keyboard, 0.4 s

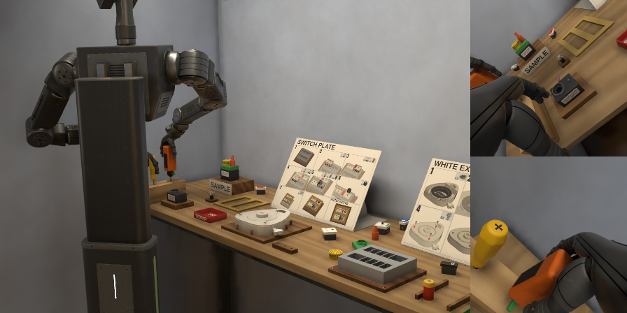R -296 485 2490, 0 100 -1, -68 0 73, 64, tips 13 1 105, 17 78 106, 3 78 105, -11 78 102, -24 78 91. L -366 517 2294, 0 100 0, -78 0 -63, 81, tips 13 11 103, 20 -89 104, 5 -90 105, -8 -34 55, -18 -33 50. Base. Camera 669, -1 20 98, 100 3 0

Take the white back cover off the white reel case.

R> d1 r27 x1
